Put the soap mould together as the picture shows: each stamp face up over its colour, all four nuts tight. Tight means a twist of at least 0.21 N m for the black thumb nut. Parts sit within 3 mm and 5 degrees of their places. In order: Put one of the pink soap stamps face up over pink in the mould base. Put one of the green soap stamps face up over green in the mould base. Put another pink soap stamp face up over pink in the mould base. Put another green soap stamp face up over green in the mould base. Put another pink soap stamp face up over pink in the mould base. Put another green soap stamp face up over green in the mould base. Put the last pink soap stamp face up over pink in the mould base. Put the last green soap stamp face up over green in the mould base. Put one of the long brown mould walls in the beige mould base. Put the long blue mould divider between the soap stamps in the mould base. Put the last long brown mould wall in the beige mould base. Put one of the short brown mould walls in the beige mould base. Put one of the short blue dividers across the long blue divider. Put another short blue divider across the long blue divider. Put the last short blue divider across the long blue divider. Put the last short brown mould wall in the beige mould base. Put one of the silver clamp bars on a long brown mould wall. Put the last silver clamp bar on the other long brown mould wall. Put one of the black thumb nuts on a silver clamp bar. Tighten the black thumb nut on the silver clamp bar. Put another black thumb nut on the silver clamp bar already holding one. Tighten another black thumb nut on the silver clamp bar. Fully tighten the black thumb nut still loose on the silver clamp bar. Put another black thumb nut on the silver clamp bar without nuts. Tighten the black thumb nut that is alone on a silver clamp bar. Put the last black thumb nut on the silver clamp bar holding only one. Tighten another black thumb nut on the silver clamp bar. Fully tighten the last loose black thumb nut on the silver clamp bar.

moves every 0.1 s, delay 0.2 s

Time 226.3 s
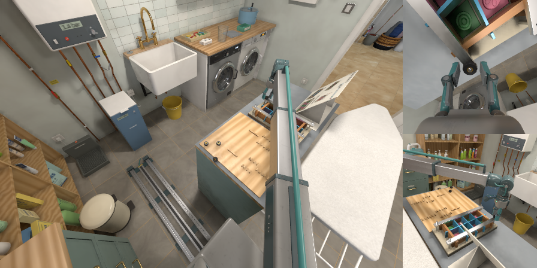C552 R623661466500600500403500476041e616605442

R500500500500434500500
R500500500500434500500
R500500500500434500500
R500500500500435500500
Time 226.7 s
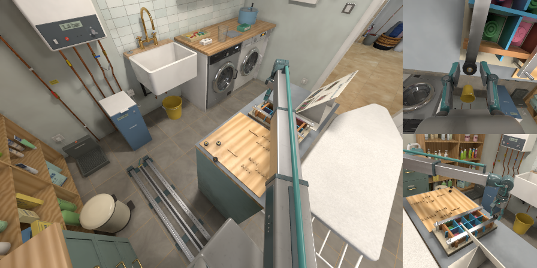C552 R623661466500600500448500415041e616605442

R500500500500435500500
R500500500500434501500
R500500500500434501500
R500500500501434501500
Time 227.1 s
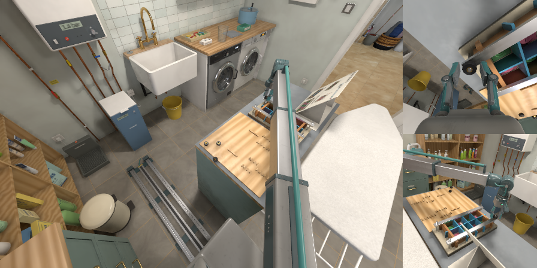C552 R623661466500600500523500403041e616605442

R500500500501438500500
R500500500501456500500
hold
R500500500500493500500
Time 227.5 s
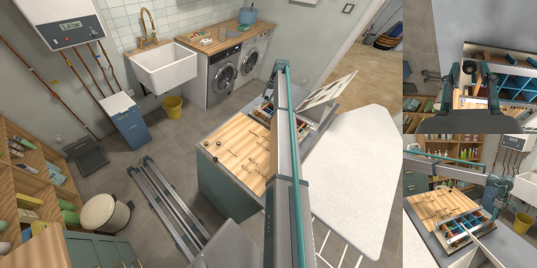C552 R623661466499600500584501446041e616605442

hold
hold
R500500500500505500460
R500500500500513500500
